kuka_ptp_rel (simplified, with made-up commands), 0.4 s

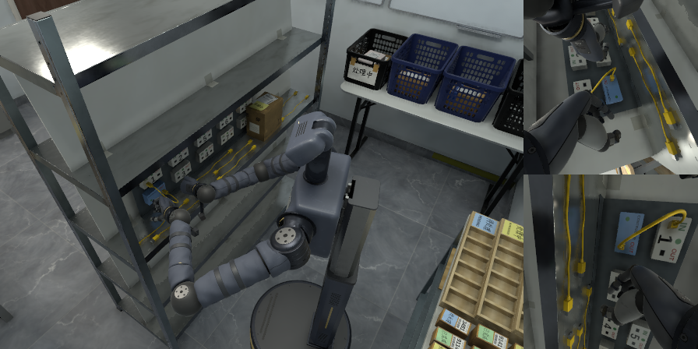R joints 46 12 -60 94 -20 -107 13, 586 -141 89, 14 -81 -57, 98 18 0, 12, tips 15 28 125, 15 66 126, 6 43 74, -10 40 66, -21 39 60. L joints 71 42 -83 106 28 -39 -11, 642 93 139, 80 16 -58, -20 98 -1, 13, tips 15 -27 124, 15 -66 126, 7 -44 74, -10 -40 66, -21 -39 60. Torso joints 755. Base. Camera -26 844 1266, 21 -68 -70, -95 -30 1

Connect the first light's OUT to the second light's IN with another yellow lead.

R: PTP_REL {A1 -0.94, A2 -6.31, A3 2.58, A4 -12.19, A5 -5.38, A6 -7.17, A7 8.06}
R: GRIP(11.7)
L: PTP_REL {A1 -6.66, A2 -0.23, A3 1.58, A4 1.47, A5 -12.23, A6 -6.84, A7 9.25}
L: GRIP(12.4)
